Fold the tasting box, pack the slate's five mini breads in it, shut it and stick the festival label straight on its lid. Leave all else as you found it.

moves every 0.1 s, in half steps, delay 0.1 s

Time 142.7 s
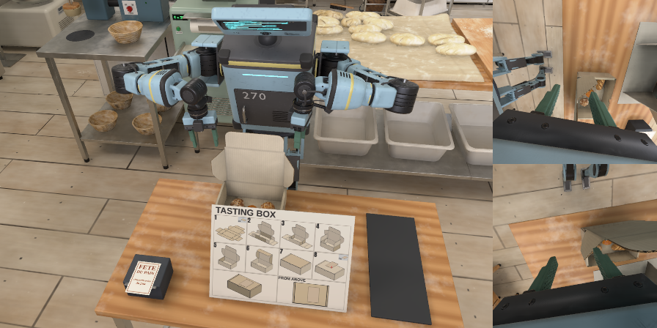C540 R450725557508599492600492502078e379678599 L532719547497600493475492403055e609674544

R483488521484450513505 L396508519
R487490520487460510500 L388514520e382490467
R490494516491470507500e491492520 L400518519e394494479
R495496509495484505500 L423518513
L443514510498500502500
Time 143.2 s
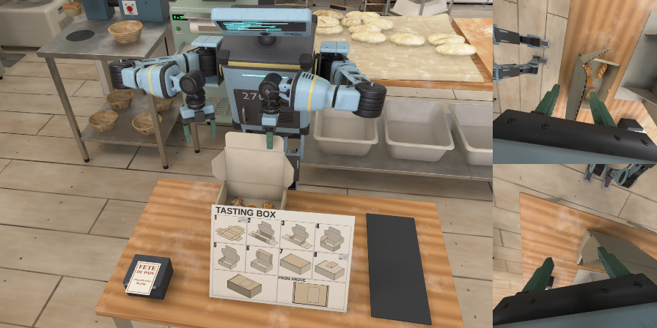C540 R447722561504598482594502535083e376676605 L506722551499600491481491402055e581672537

L470510504
R500502500
hold
hold
hold
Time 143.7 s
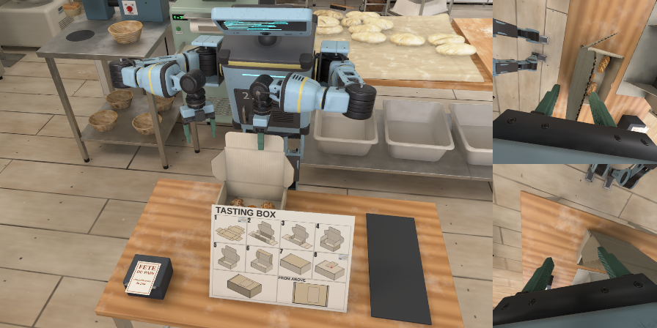C540 R447722561504598483594502535083e376676605 L502723552498600491482491402055e577672536

R500500500
L496516501504502499485
L488540500512502496500
L486546500523502495475
L492528501535502493500
L498514502549500491483
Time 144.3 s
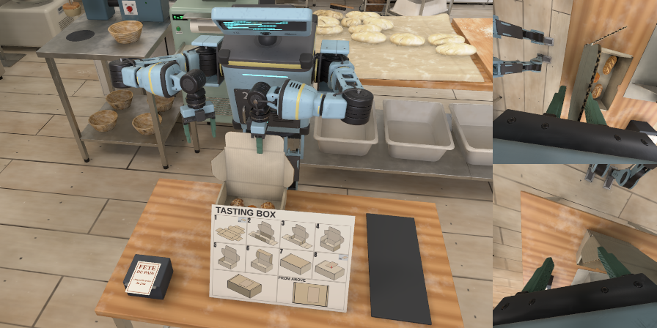C540 R447722561504598483594502534083e376676605 L500730552501600504480504402022e575679535

L503508504563500489500
L502512502549500491509
L500518498512500496500e496510499
L499518496488500502526
L499514490488500502500
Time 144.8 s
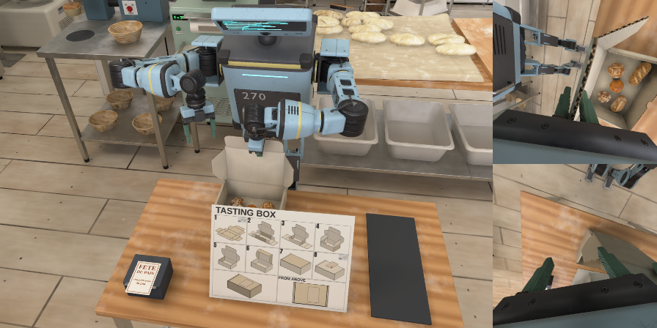C540 R447722561504598483594502534083e376677605 L500733551507594534481535408026e573685535

L498516484494500501523
L497518480
L497522480500500500526
L499524482
L497526480502500500526
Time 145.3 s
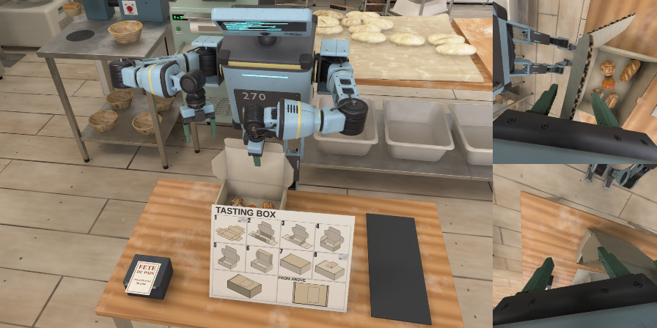C540 R447722561504598483594502534083e376677605 L499735547507595530481531407076e572686535

L497528478
L497528478504498501518
L498528484506498499500
L501536496510500499500
L504548514512500498500
